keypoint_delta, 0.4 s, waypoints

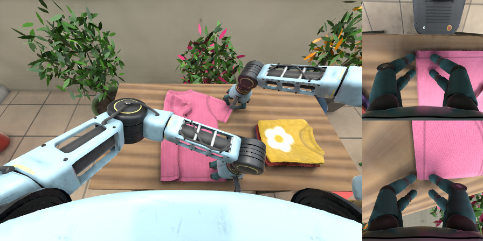R 252 546 411, 10 97 22, -85 -3 53, 24, tips 18 -20 131, 19 20 131, -19 20 131, -19 -20 131. L 151 552 92, -3 100 0, -100 -3 0, 28, tips 19 22 131, 19 -22 131, -19 -22 131, -19 22 131. Base. Head 0 60. Camera 570, 0 87 49, 100 0 0

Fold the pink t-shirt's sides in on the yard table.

R500507499499500502499499502t500500500i500500500m500501500r500500500 L500507500504500500495499500t500501500i500500500m500500500r500500500 B500500500 E500500
